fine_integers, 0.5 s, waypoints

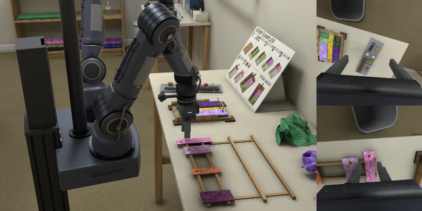R 336 -142 907, 0 0 -100, 16 99 0, 41. L 420 340 1127, 0 0 -100, 0 100 0, 110. Base. Camera -131 -1337 1629, 26 86 -43, 95 -30 -1
33563,-14199,90742,2476,31279,18,4103,42043,33970,112695,1,-31394,8,11000,0,0,0

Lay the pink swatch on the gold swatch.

33659,-14054,87457,2617,31333,34,4103,42069,33977,112682,1,-31408,6,11000,-3,1,-1
